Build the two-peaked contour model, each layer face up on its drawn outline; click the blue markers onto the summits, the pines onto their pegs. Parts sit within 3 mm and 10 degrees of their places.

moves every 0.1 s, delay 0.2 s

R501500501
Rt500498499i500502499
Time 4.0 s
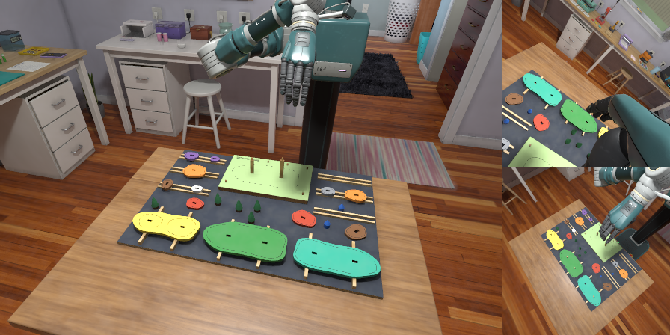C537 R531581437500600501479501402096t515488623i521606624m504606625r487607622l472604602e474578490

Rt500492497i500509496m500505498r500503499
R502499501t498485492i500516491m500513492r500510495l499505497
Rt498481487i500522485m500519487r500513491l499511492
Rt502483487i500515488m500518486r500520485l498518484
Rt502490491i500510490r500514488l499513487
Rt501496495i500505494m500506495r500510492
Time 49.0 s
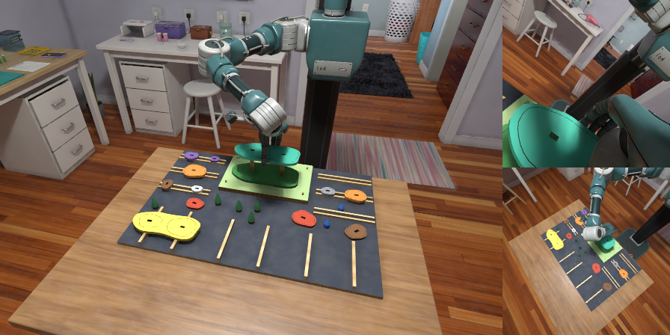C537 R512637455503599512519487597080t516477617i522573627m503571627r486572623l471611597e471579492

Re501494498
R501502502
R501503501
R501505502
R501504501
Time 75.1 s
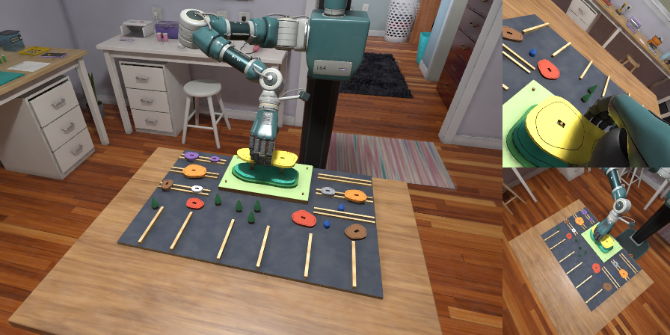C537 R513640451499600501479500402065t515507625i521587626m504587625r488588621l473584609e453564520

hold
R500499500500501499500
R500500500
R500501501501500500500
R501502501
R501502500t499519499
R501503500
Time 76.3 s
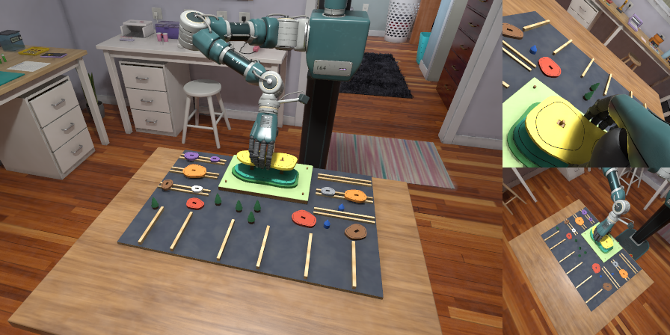C537 R512642451500600501479501402065t515507625i521587626m504587625r488588621l473584609e453565519

R501504501
R501504501
R501505501e501500498
R501505501
R501504500
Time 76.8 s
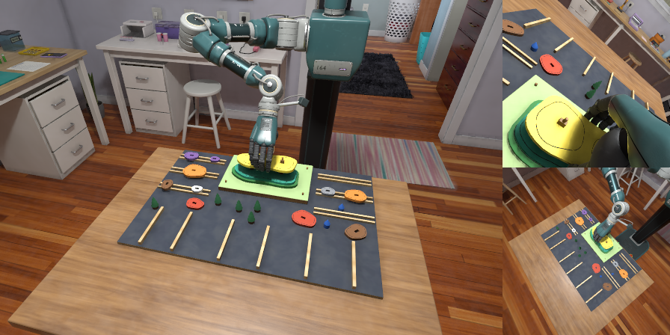C537 R512645451500600501479501402065t515507625i521587626m504587625r488588621l473584609e454566518

R501505500
R501505500
R501505501
R501505501
R501505501
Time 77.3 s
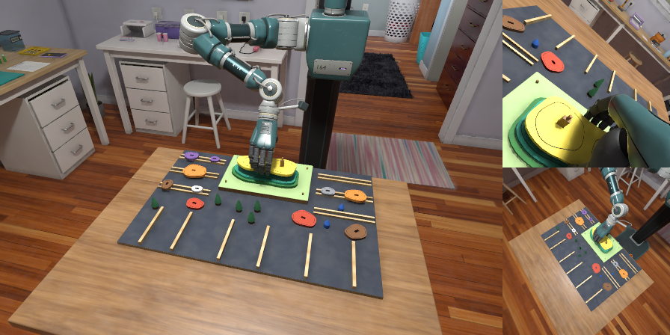C537 R512648450500600501479501402065t515507625i521587626m504587625r488588621l473584609e454567517

R501505501
R501504501t501519499
R501504500
R501505500
R501505500
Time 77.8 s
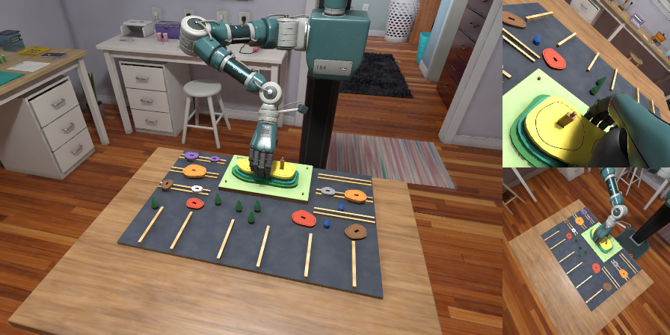C537 R512651451500600501479501402065t515507625i521587626m504587625r488588621l473584609e454569517

R501505501
R501499501
R501499501
hold
hold
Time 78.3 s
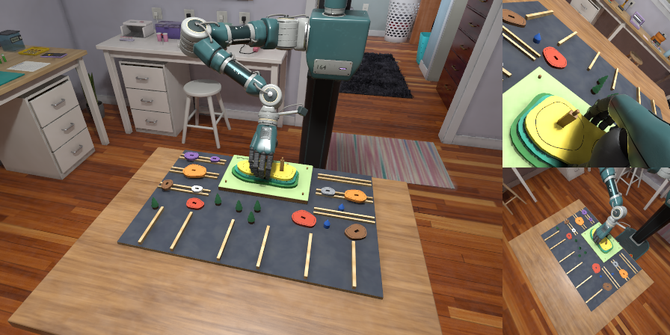C537 R512652450500600501479501402065t515506625i521587626m504587625r488587621l473584609e454570516

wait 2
Rt500518499
Rt500509500i500495500m500498500r500498500
Rt500499500i500501500m500501500r500501500
Rl500501500
Rt500499500i500502500m500502500r500502500l500502500
Rt500499500i500502500m500503500r500503500l500503500
Rt500497500i500503500m500504500r500504500l500504500
Rt500493500i500507500m500509500r500508500l500510498
Rm500507500l500510497
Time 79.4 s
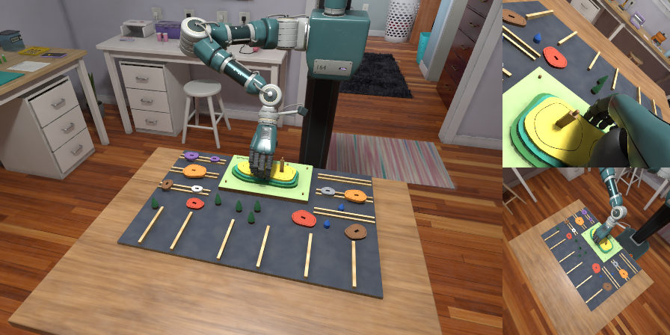C537 R512652450500600501479501402070t515504625i521589626m504589625r488590621l472587609e454570516

hold
hold
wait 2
R501498501
R501496501
R501492500
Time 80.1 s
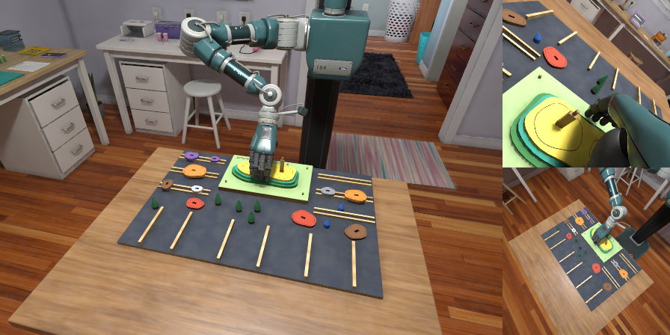C537 R512652450500600501479501402085t515497625i521596626m504597625r488597622l472598606e454570516

R501488500
R501482501
R501477501
R501474501
R501474501e498487508
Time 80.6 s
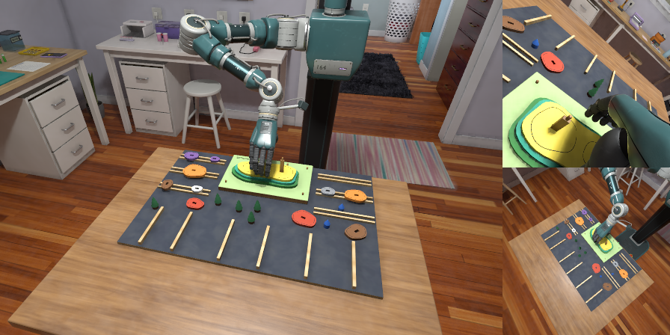C537 R512646450500600501479501402085t515497625i521596626m504597625r488597622l472598606e454568518

R501476501e499487507
R501480500
R502486501
R501490501
R501495501
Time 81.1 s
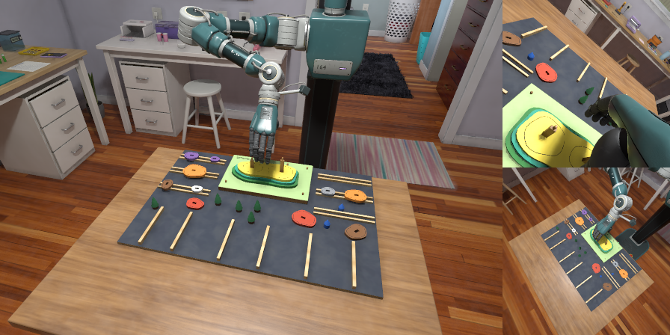C537 R512636451500600501479501402085t515497625i521596626m504597625r488597621l472598606e453562521

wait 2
Ri500501500
Rt500499500i501502500r500498500
Rt500496500i501505500m501503501r500478497l501490503
Rt500493499i502507499m502507500r501451479l504462501
Rt500493498i502507499m502508500r502448454l507443479
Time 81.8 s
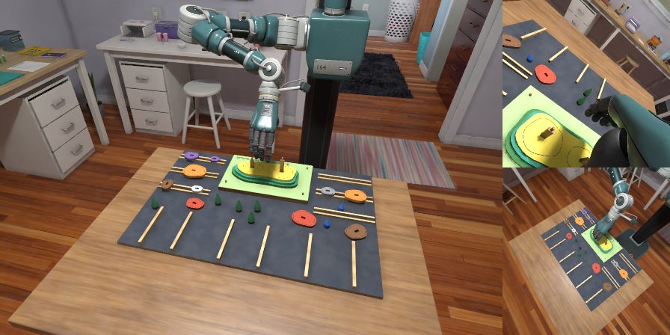C537 R512633451500600501479501402086t515496625i521598626m504597625r488596621l472597606e453561522

Rm502506500r502468450l506455455
Rt500497499l503480455
Rl500499475
Rl500501494
Rr500500499l500500498
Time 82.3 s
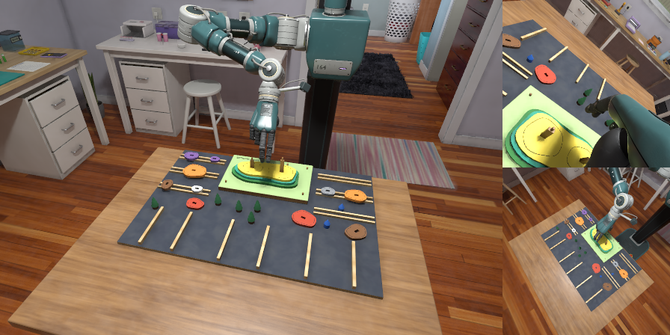C537 R512633451500600501479501402096t515488623i523604625m506606626r490540568l479538564e453561522

hold
hold
Rl500501499
hold
hold
hold
Rl501500500
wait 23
R499499501t500507502i500498501m500499500
R496499501t500510502i500493501m500493500
R492499502499501500500i500489500m500488499
R487499502i500496500m500489500
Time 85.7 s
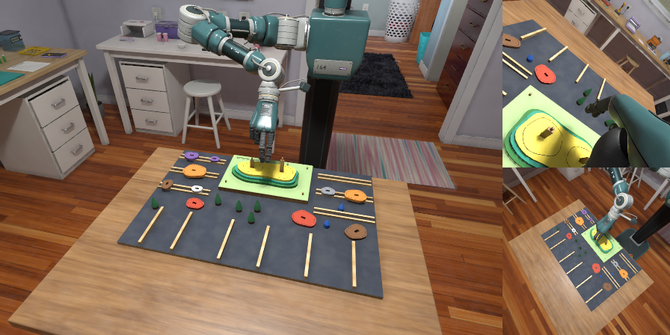C537 R512633451500600501479501402096t515491624i523603625m506606626r490540566l479539560e453561522

R482499503500501500500t499503500i500498500m500495500
R477500503500502500500i500498500m500498501
R472500504500502500500t500503500m500499500
R466499505500503500500t500501500i500501500m500498500r500500499l500500499e492506530
R461499506500504501500t500508500i500498500m500494499r500501498l500500498
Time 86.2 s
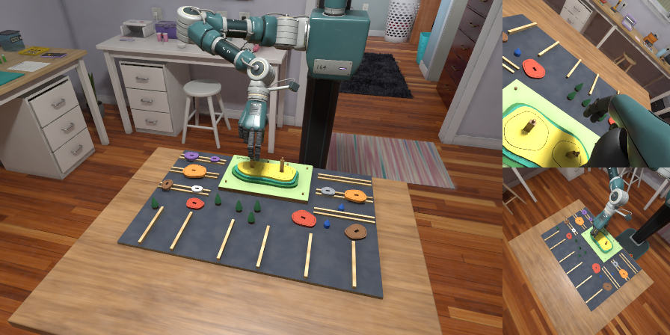C537 R503633452500600501477501403079t515499625i523593626m506594626r490540566l479539560e450563529

R458499506500504501500t500499500i500501500m500500499r500501500l501500500
R455500506500504500500t500505500i500496500m500498500r500500499l501500500
R454499506499505500500t500497499i500500499m500503500r500500501l500500501
R453499506499505501500
R454500506500505501500i500502500
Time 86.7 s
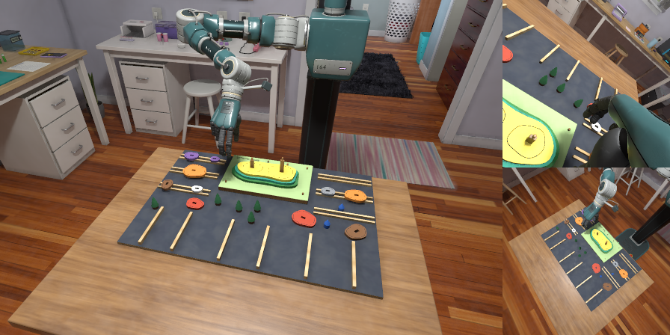C537 R481633454500600501470501405073t515504625i523592626m506591625r490540565l479539559e446568546

R455504505500504500500
R457510505500504500500
R462520505500504501500
R471529505500503501500
R482535503
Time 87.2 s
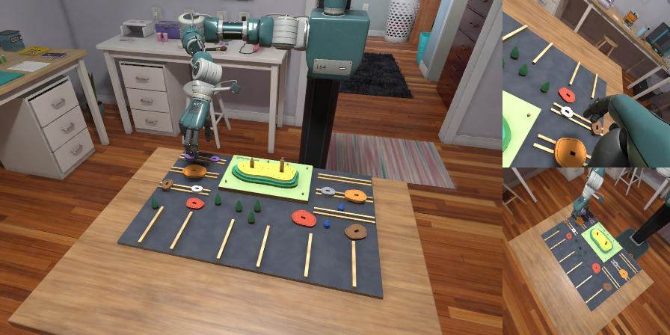C537 R457636457500600501463501407077t515501624i523593626m506593625r490540566l478539560e445573558

R490535502
R497531501
R500527502
R501522502
R501517501
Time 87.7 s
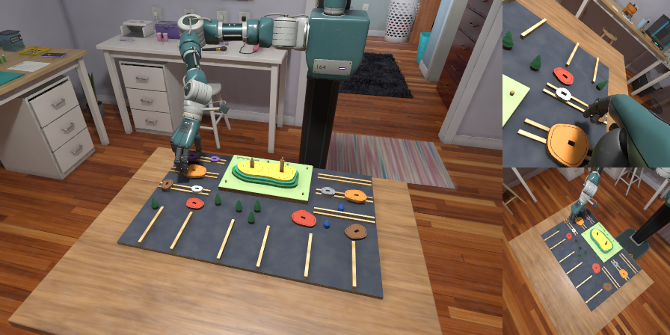C537 R450653458500600501461501408077t515501624i523593626m506593625r490540566l478539560e445575557

R501511500
R501506501
R501502501
hold
hold
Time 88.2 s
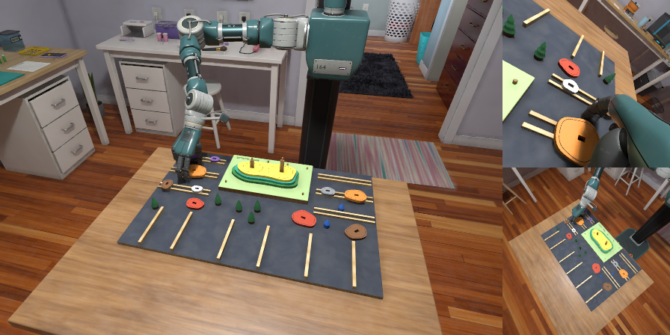C537 R450660458500600501461500408077t515501624i523593626m506593625r490540566l478539560e445576554

hold
Rt500507501i500495500m500494501
Rt500513500i500490500m500489500
Rt500513500i500489500m500488500
Ri500490500m500495500
Rt500499500i500501500m500499500
Rt500505500i500499500m500498500r500500499l501500499
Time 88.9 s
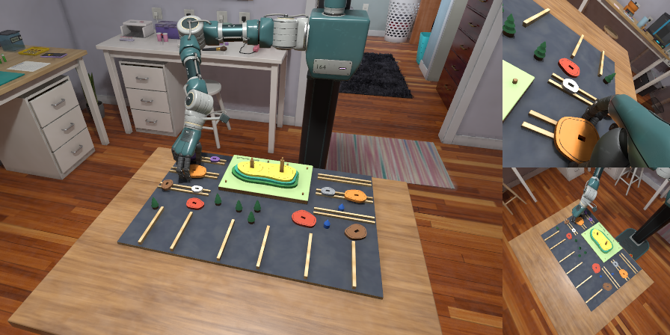C537 R450660458499600501461500408059t515510624i523584626m506584625r490540566l478539560e445576554

Rt501511499i500498499m500495499r500500497l501500497
Rt501514499i500494500m500494499
Rr500500497l501500497
Rt500513499i499492500m500492499r500500497l501500498
Rl501500498
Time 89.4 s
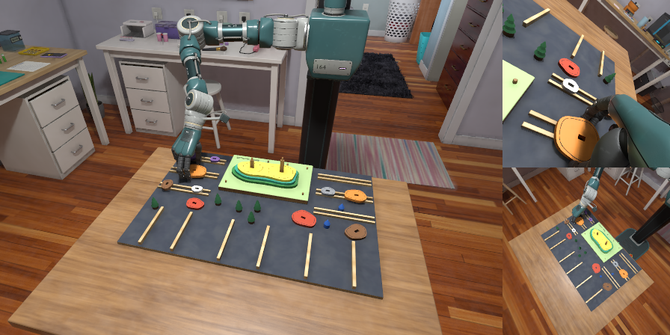C537 R450660458499600501461500408057t515511624i524584625m506584625r490540563l479539557e445576554

Rr500500497l500500498
Rt501514499l500500498
hold
Rr500501497l500501498
R501497501
R501495500
R502494500
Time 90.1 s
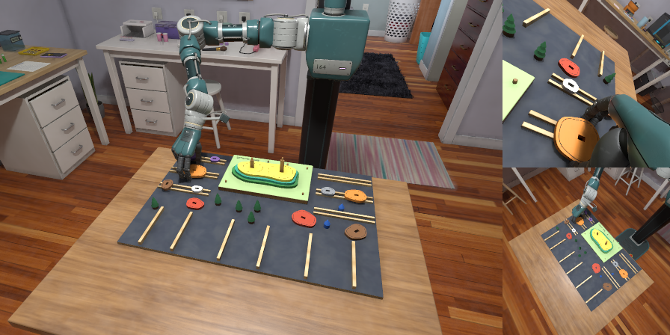C537 R450660458499600501461500408057t515511624i524583626m506583625r490540558l479540553e445576554

R502493501r500501499l500501499
R501491501
R501489501
R501489501r499502499
R501489501
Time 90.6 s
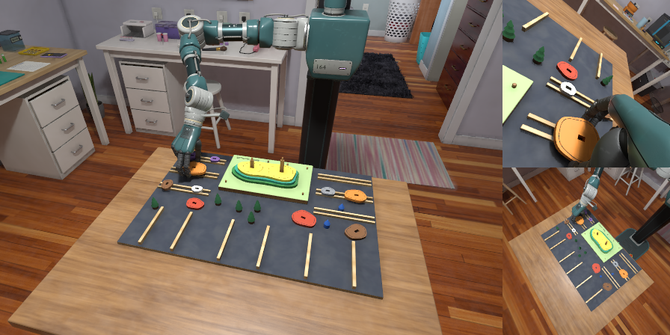C537 R450656458499600501461500408057t515511624i524583626m506583625r490542556l478541551e445576556

R501490500
R501491500
R502492501
R502493501
R501495501
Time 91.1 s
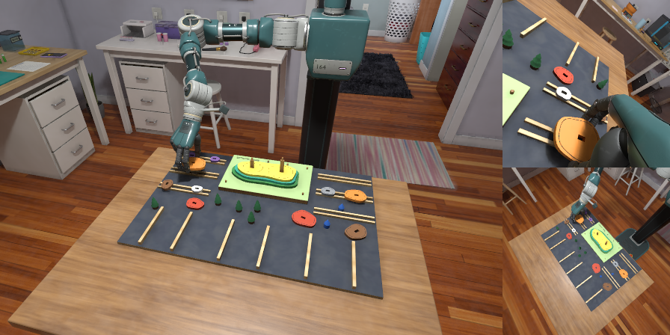C537 R450652458499600501461500408057t515511624i524583626m506583625r490543556l478541551e445576557

R500497500
hold
hold
R502499501
hold
hold
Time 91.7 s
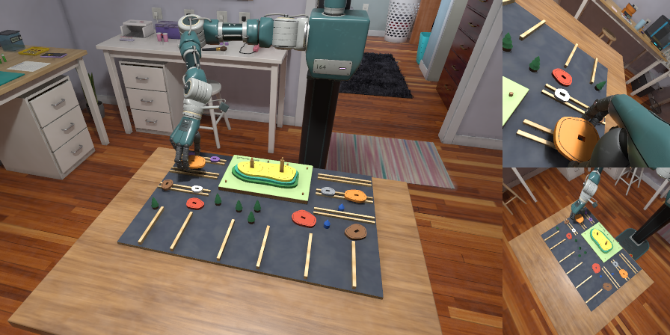C537 R450650458499600501461500408057t515511624i524583626m506583625r490543556l478541551e445576558

R502497501
R502495500500498500500
R504492500499495500500
R505489500499493500500
R506486500500491500500
R507484499500488500500
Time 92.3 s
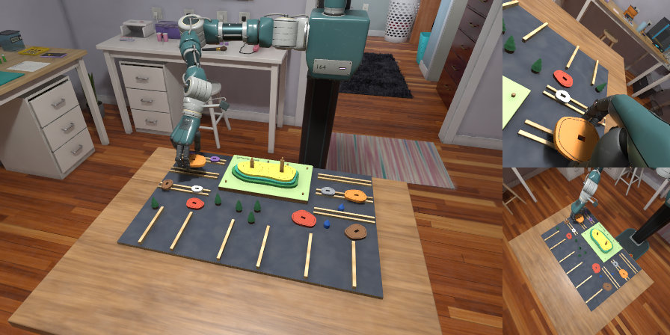C537 R450649458500600501463501407057t515511624i524583626m506583625r490543556l478541551e445576559

R508482499500485500500
R510481500500483500500
R511481500500482500500
R513482499500480500500
R514485499500480500500
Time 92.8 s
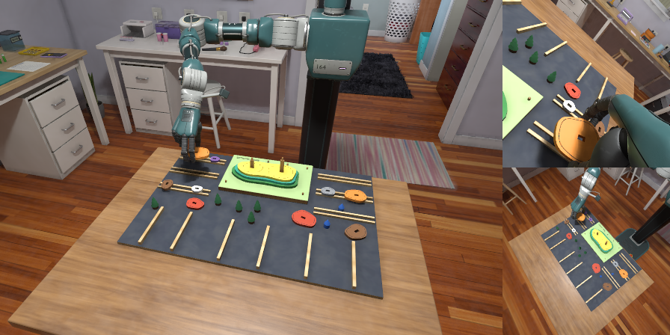C537 R453642457499600500483500402057t515511624i524583626m506583625r490543556l478541551e446575562

R516487498500479500500
R517490498500479500500
R517492498500480500500
R517495499500480500500
R518497499500480500500
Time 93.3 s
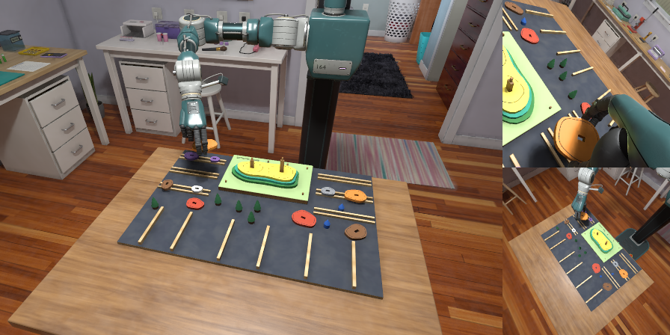C537 R461633456499600500522500402057t515511624i524583626m506583625r490543556l478541551e446575560

R518498499500479500500
R517499499500479500500
R516500499500480500500
R516501499500480500500
R517500499500480500500e501495482
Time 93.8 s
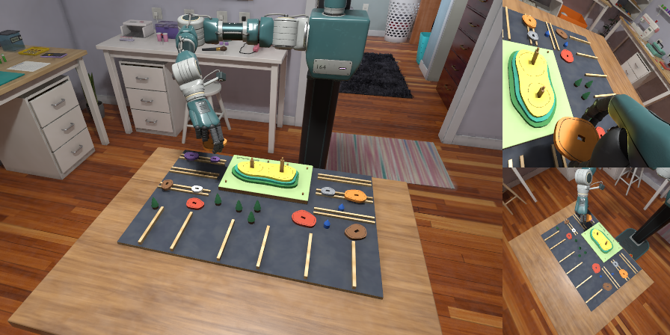C537 R469632455499600500555500417057t515511624i524583626m506583625r490543556l478541551e445573554

R516499499500480500500e502494481
R516499498500480500500
R516500498500479500500
R516500499501479500500
R516500499501480500500
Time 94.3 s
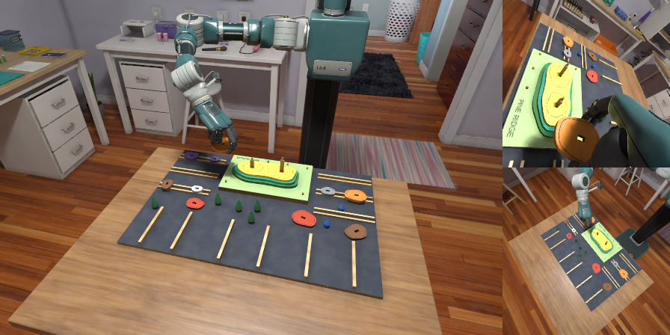C537 R477632454499600499581500441057t515511624i524583626m506583625r490543556l478541551e446571546

R516499498500480500500
R516499499500480500500
R516499499500480500500
R516500499500480500500
R516500499500480500500e507497476
